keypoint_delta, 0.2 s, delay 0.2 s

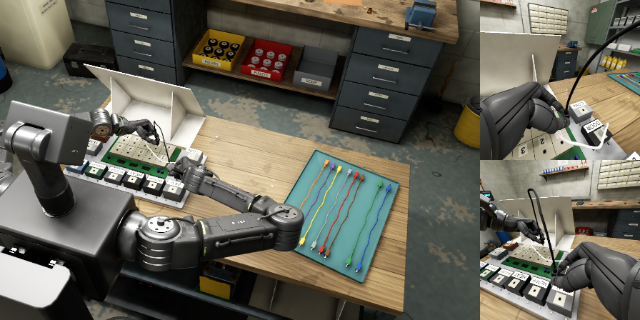R -174 1057 896, -67 71 20, 28 0 96, 0, tips 13 31 104, 13 50 106, 6 38 53, -8 36 47, -18 35 43. L -247 1069 1048, 64 72 -25, -39 3 -92, 1, tips 13 -29 105, 14 -48 106, 6 -38 53, -9 -37 47, -19 -35 42. Base. Camera 1214, 3 74 67, 100 -5 0

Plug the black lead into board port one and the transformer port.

R501511500500499505498499496t502514495i502486495m500500500r500500500l500500500 L502513501502499503499500495t502486495i502516494m500500500r500500500l500500500 B500500500
